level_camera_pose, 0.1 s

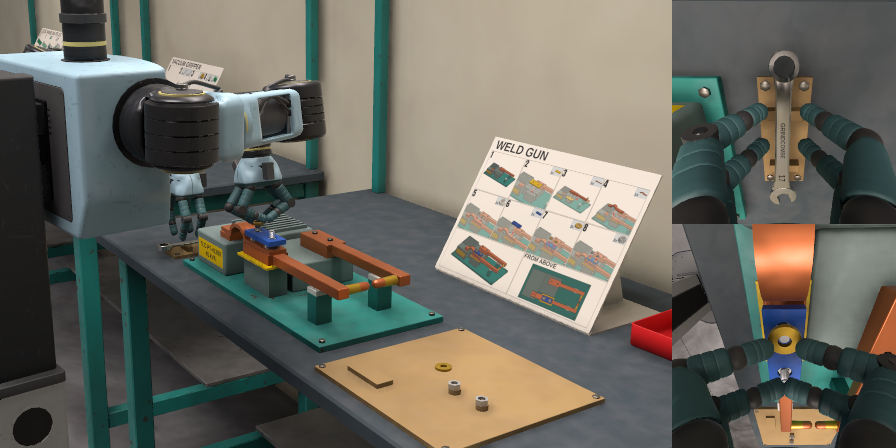R -134 489 1693, 9 99 -14, 84 0 54, 15, tips 19 -15 109, 19 16 109, -19 7 108, -19 -6 107. L -320 571 1946, 0 100 0, -54 0 84, 27, tips 19 22 131, 19 -22 131, -19 -22 131, -19 22 131. Base. Camera 611, 0 27 96, 100 -1 0
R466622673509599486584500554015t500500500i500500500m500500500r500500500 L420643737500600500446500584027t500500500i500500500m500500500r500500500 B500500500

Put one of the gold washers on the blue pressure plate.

R466623673509599486584500554000t500502499i500495497m500498500r500502499 Li500499500m500499500r500501501
